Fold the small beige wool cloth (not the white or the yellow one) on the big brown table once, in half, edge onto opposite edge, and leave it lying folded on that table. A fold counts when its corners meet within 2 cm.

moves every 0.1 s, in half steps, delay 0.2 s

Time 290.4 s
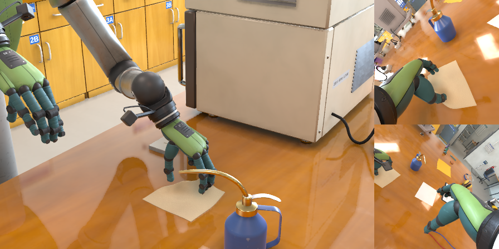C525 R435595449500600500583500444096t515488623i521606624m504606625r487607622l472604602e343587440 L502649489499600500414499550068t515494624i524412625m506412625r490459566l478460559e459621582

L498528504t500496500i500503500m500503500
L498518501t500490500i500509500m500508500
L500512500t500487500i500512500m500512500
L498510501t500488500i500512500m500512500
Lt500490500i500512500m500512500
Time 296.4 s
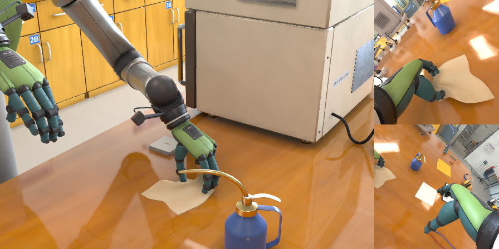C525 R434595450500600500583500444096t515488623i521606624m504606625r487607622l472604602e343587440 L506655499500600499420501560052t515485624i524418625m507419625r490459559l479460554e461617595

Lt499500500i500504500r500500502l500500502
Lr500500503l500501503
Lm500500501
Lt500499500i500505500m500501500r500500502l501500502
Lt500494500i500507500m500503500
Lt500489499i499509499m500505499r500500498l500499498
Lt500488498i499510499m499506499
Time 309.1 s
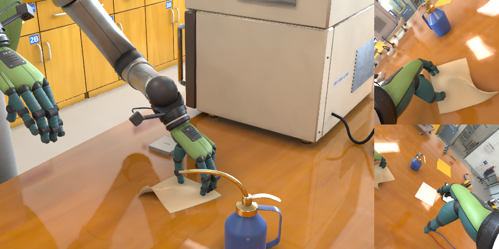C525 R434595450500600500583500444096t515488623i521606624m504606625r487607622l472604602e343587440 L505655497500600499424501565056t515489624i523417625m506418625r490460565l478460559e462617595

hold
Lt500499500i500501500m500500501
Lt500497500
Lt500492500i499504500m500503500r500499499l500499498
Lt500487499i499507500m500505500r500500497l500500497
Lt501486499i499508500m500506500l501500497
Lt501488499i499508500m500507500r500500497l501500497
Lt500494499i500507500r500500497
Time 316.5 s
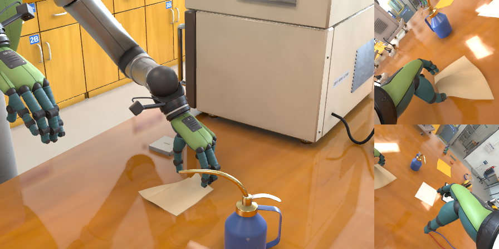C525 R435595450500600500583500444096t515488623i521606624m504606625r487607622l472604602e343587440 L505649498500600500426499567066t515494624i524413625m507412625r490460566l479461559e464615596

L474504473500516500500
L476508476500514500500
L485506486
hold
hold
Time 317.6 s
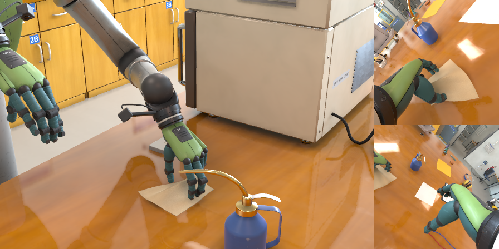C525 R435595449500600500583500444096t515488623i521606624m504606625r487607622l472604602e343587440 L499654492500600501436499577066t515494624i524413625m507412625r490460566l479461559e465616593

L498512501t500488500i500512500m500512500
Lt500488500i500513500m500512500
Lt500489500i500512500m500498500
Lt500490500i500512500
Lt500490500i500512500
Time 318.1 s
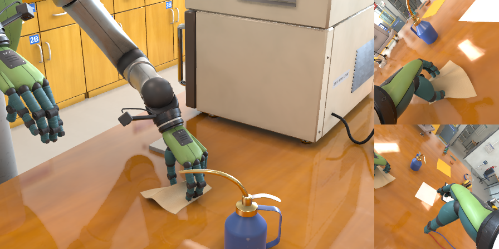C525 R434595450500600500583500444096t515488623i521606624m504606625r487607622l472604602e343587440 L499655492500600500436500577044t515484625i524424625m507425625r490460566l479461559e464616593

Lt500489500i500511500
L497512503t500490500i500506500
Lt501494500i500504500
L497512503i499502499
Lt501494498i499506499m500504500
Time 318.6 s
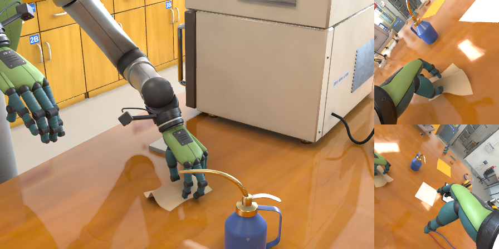C525 R434595450500600500583500444096t515488623i521606624m504606625r487607622l472604602e343587440 L499655492500600500436500577030t515472625i524436626m507418625r490460566l479461559e464616593

L497510503t501488496i499508498m500507499r500500497l500500498
L498504501t502485495i499509497m500508499
L497498503r500500497l501500497
L500494503i499504499r500500497
L503494503t500496499i499504500r500500497l501500498
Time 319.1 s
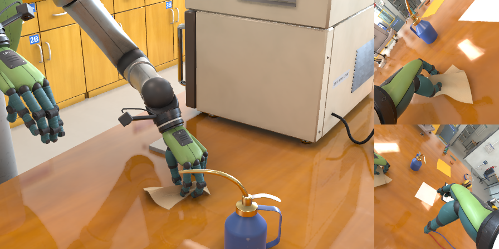C525 R435595449500600500583500444096t515488623i521606624m504606625r487607622l472604602e343587440 L499655492500600501436500577011t516460621i523444624m507425624r490460563l479461557e464616593

L505496503t500496499m500501500r500500497l500500498
Lt500495499i499505499m500502500r500500497l500500498
L503498503t501494499m500503500l500500498
L503498503i500506498r500499498l500499498
L503498503t501493498i500507498m500502500l500499498
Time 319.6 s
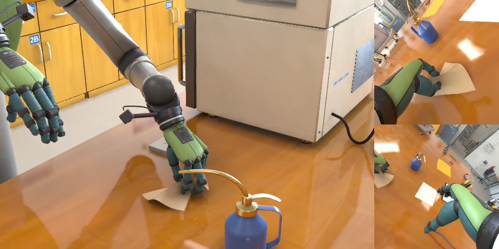C525 R435595450500600500583500444096t515488623i521606624m504606625r487607622l472604602e343587440 L500654493500600501436499577008t516459622i523444625m507428624r491460559l479461554e465616594

Lt501493498i499508498m500502500
L500492500t500492498r499499499l500499499
L500484500497500500500i498508497m500502499
L500474500493500495500t501491497i498509497r500499499l500499499
L498468501488500489500m500502500r500499499
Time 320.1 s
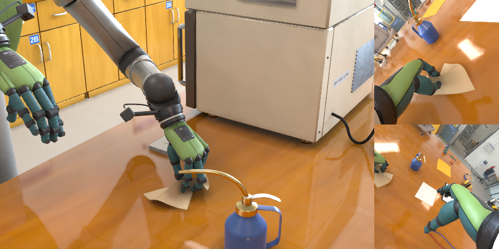C525 R435595449500600500583500444096t515488623i521606624m504606625r487607622l472604602e343587440 L500652493500600500436500577005t515458623i524444626m506431624r490459557l478459552e465615594

L498464501481500484500r500498499
L497466503477500483500i498510497
L497472505474500480500t501491497m500501500
L497480505474500480500m500502500
L497490503483500486500t501490496i498510496
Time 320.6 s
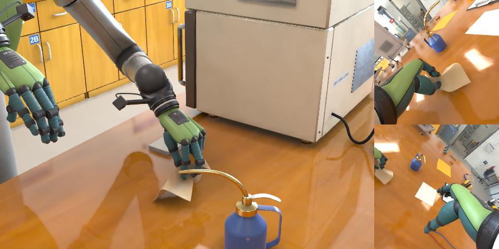C525 R435595449500600500583500444096t515488623i521606624m504606625r487607622l472604602e343587440 L500643493513598485437520575004t515458623i524445626m507432624r490457556l478458551e462615600

hold
hold
hold
hold
hold
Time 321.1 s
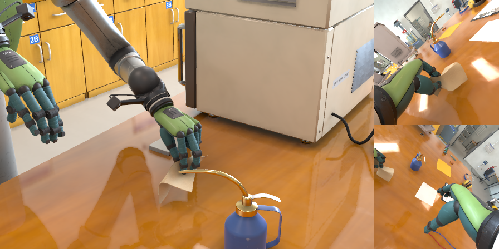C525 R435595449500600500583500444096t515488623i521606624m504606625r487607622l472604602e343587440 L500641493521595475440532573003t515457623i525445626m507433624r490457556l478458551e456617606

hold
hold
hold
hold
hold
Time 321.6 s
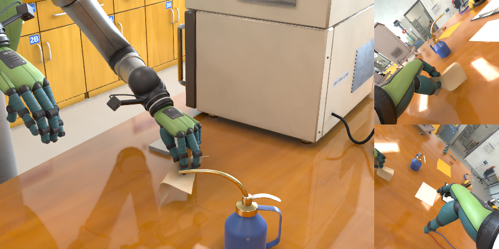C525 R435595449500600500583500444096t515488623i521606624m504606625r487607622l472604602e343587440 L500642493521595475439532573003t515457623i525445626m507433624r490457556l478458551e456617606

hold
hold
L492502512488500489500
L481506524476500481500
L471516533473500478500
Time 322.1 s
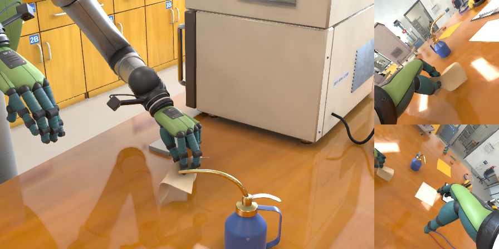C525 R435595449500600500583500444096t515488623i521606624m504606625r487607622l472604602e343587440 L500641493522594474440534572003t515457623i525445626m507433624r490457556l478458551e456617606

L471524536474498480500
L471530536480498483500
L472534535485500486500
L474532531491500492500
L475532529t501490497
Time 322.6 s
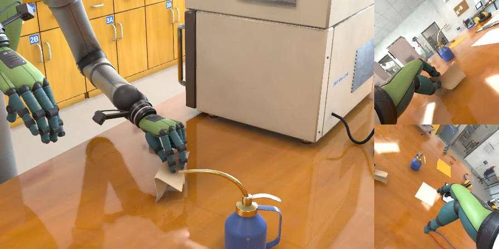C525 R435595450500600500583500444096t515488623i521606624m504606625r487607622l472604602e343587440 L493646501538581455448559562003t515457623i525445626m507433624r490457556l478458551e431621616

L478526527
L480520526
L483512520t502489496i497511496m499502499
L486504515i497511497
L492500509
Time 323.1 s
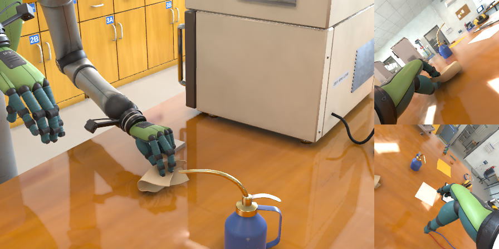C525 R435595450500600500583500444096t515488623i521606624m504606625r487607622l472604602e343587440 L487653509539579453449561560003t514458623i525445626m507433624r490457556l478458551e415621619

hold
Lt503487495
Lm500502499
hold
Lm500502500
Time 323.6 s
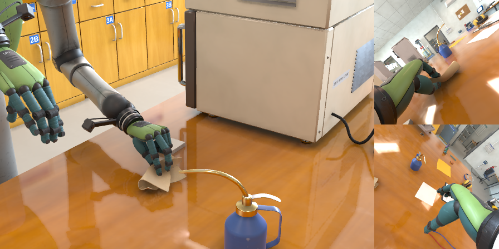C525 R435595449500600500583500444096t515488623i521606624m504606625r487607622l472604602e343587440 L485653511539579453449561560003t514458624i524446626m506434624r490457556l478458551e412620621

hold
hold
Li497511496
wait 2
L498500501
Lt502496498i499503498m500499500r500501502l500501501
L498498504t502512501i500488500m500494501r500501504l501502506
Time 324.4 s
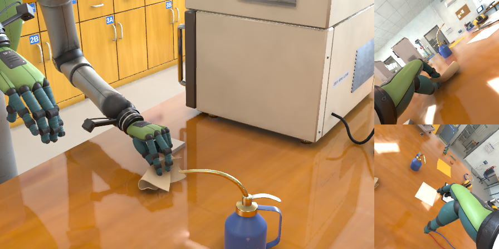C525 R435595450500600500583500444096t515488623i521606624m504606625r487607622l472604602e343587440 L485653511539579453449561560003t513459624i524446626m506434624r490457556l478458551e412620621

L498496504t502523501i500481500m501490501r500503507l501502505
L497496503t501523501i500483500r500502507l500501503
L497496503i500487499l500500502
L495498507t500512500
L495500507t500511500r500500502l500500502
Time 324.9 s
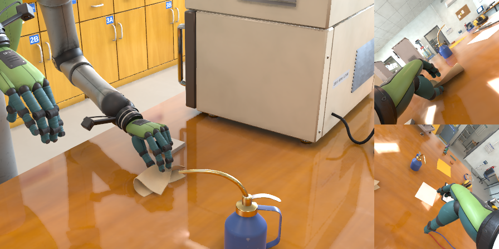C525 R435595449500600500583500444096t515488623i521606624m504606625r487607622l472604602e343587440 L485652511539579453449562560033t515475624i524429626m507425625r490460564l478461556e411619622

L497500505t499511500i500499500l500500502
Lt499510501
Lt499509501
Ll501500501
L500506500
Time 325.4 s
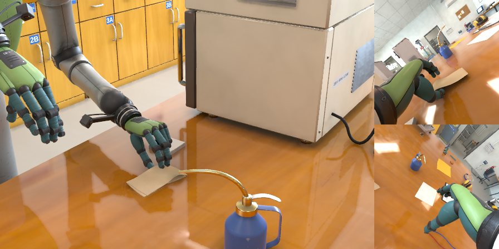C525 R435595449500600500583500444096t515488623i521606624m504606625r487607622l472604602e343587440 L484651512539579453449562560043t515482623i524424625m507424625r490460566l478461559e411618623

L498506501t499508501
L495504507t499509501
L491502514
L484500522
L480498526
L478492527504500502500
L477484528507500505500t500505501e508472540
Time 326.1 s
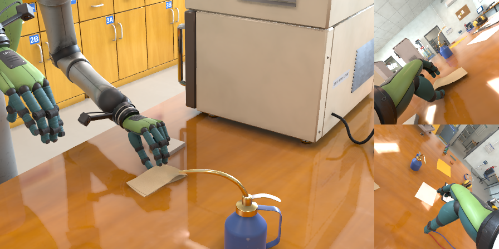C525 R435595449500600500583500444096t515488623i521606624m504606625r487607622l472604602e343587440 L482651515539579453449561560045t515484624i524424625m507424625r490460566l479461560e408617625

L480468526512500511500t500499500e542464551
L484452522519500516500t501494500e573462551
L491440514526500520500t501493499
L494440505526500520500
L496460501517502514500
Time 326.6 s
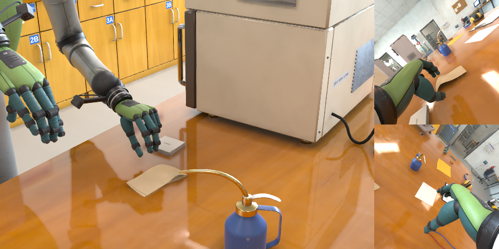C525 R435595450500600500583500444096t515488623i521606624m504606625r487607622l472604602e343587440 L476644522533586461445552566049t515488625i524424625m507424625r490460566l479461560e415609636

hold
L500498500
hold
L503500497
L514502485501500502500
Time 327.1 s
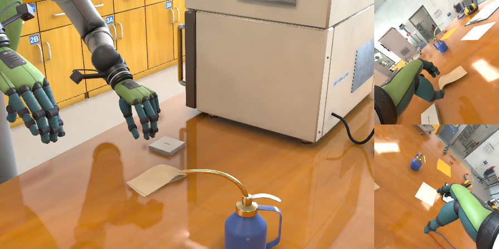C525 R435595450500600500583500444096t515488623i521606624m504606625r487607622l472604602e343587440 L475636523524593472441537572044t515483624i524424625m507424625r490460566l479461560e431605638

L528506471503500503500
L540514460504500505500
L546522455507500505500
L544530454507500505500
L543536455507500505500
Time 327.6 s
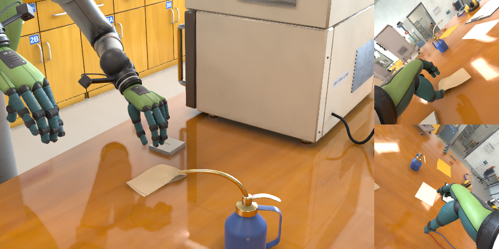C525 R435595450500600500583500444096t515488623i521606624m504606625r487607622l472604602e343587440 L482638516521594474440534572044t515483624i524424625m507424625r490460566l479461560e439608632

L535536464505500503500
L528534471503500503500e525510468
L515536484
L505538496
L497532500500500500500
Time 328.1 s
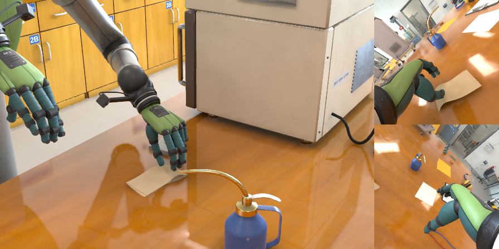C525 R435595449500600500583500444096t515488623i521606624m504606625r487607622l472604602e343587440 L492647506518596479439528574044t515483624i524424625m507424625r490460566l479461560e450613619

L498520501
L500504500
L501494502
L500476500
L505464496
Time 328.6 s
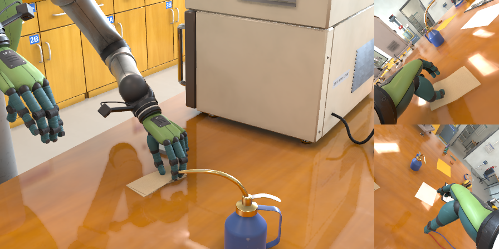C525 R435595450500600500583500444096t515488623i521606624m504606625r487607622l472604602e343587440 L491653506517596479438527574044t515482624i524424625m507424625r490460566l479461560e448614618

L527474482
L545494469
L533516477
L512530492
L500530500
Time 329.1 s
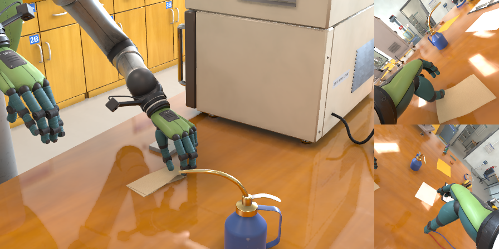C525 R435595449500600500583500444096t515488623i521606624m504606625r487607622l472604602e343587440 L498648502518596479438527574044t515483624i524424625m507424625r490460566l479461560e454614615

L498522501
L498506501
L500494503
L500478500
L500462500t500504500i500497500m500496500
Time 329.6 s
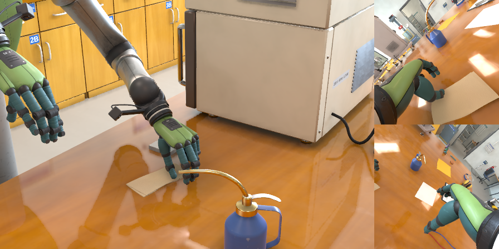C525 R435595450500600500583500444096t515488623i521606624m504606625r487607622l472604602e343587440 L498653502517596479438527574043t515482624i524424625m507424625r490460566l479461560e453615613

L498454501t500509500i500491500m500491500
L497452505t500512500i500488500m500488500
L488446516e520478517
L478442527e515474529
L471448536
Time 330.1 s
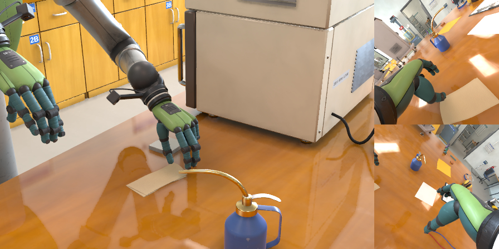C525 R435595449500600500583500444096t515488623i521606624m504606625r487607622l472604602e343587440 L497642503518596479438528574064t515492624i524413626m507414625r490460566l479461560e456613614

L466460540
L472472535
L481484527
L489494515
L495498504
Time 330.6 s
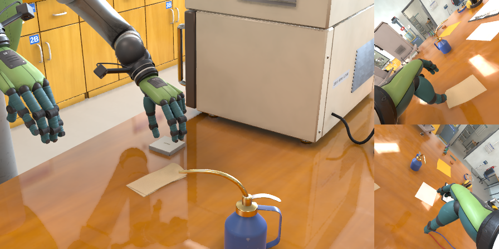C525 R435595450500600500583500444096t515488623i521606624m504606625r487607622l472604602e343587440 L490630512518596479438528574069t515495624i524411625m507411625r490460566l479461560e456607624

hold
hold
hold
hold
hold
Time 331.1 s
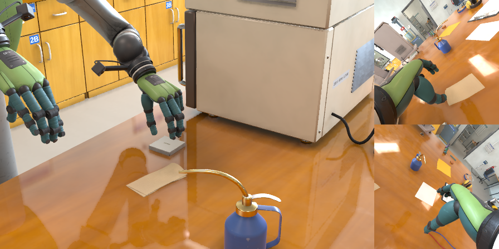C525 R435595450500600500583500444096t515488623i521606624m504606625r487607622l472604602e343587440 L489630513518596479438528574069t515495624i524411625m507411625r490460566l479461560e455606626

hold
hold
hold
hold
hold
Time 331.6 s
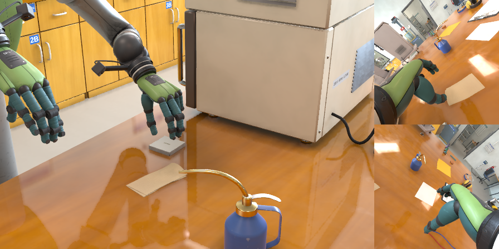C525 R435595450500600500583500444096t515488623i521606624m504606625r487607622l472604602e343587440 L489630513518596479438528574069t515495624i524411625m507411625r490460566l479461560e455606626

done
